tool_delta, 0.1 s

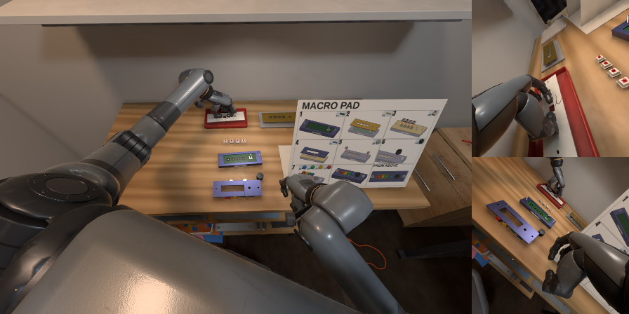R 161 522 194, 1 100 -9, -16 9 98, 9, tips 17 28 108, 26 64 109, 6 44 75, -13 41 66. L -52 581 612, 2 100 1, -96 2 -29, 8, tips 17 -29 107, 25 -63 109, 6 -45 64, -13 -42 57. Head 22 56. Camera 596, 0 83 56, 100 0 0

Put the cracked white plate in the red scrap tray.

R500500500500500500499t500500500i500500500m500500500r500500500 L501499507500500500496t501497499i500502499m500501503r500501502
